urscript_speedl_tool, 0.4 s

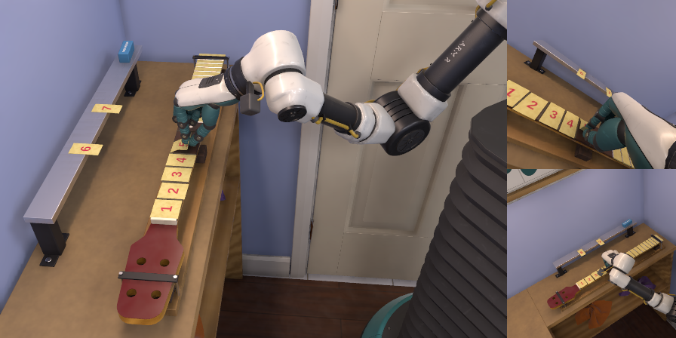R -115 548 704, -26 96 3, -95 -26 18, 0, tips 16 39 124, 17 51 125, 7 44 69, -10 41 61, -22 40 55. Base. Camera 617, 0 66 75, 100 0 0

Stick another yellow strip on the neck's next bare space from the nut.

speedl(in_tool([-0.001, 0.003, 0.016, 0.57, -0.06, -0.01]), a=5)
rq_move(253)
set_thumb([0.000, 0.000, 0.000])
set_index([0.000, 0.000, 0.000])
set_middle([0.000, 0.000, 0.000])
set_ring([0.000, 0.000, 0.000])
set_little([0.000, 0.000, 0.000])
set_base([0.000, 0.000, 0.000])
